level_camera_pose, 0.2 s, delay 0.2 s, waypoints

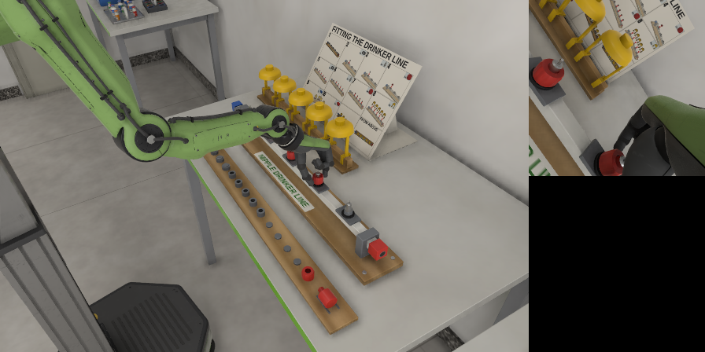R 90 686 827, 20 95 -25, 78 0 63, 19, tips 15 23 124, 15 71 125, 7 43 74, -10 40 66. Base. Camera 786, -4 63 77, 100 7 0
R523672457520595475578500563019t500500500i500500500m500500500r500500500 B500500500

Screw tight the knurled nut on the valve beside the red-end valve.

R522672457546584471553500585019t499500500i500499500m500499500
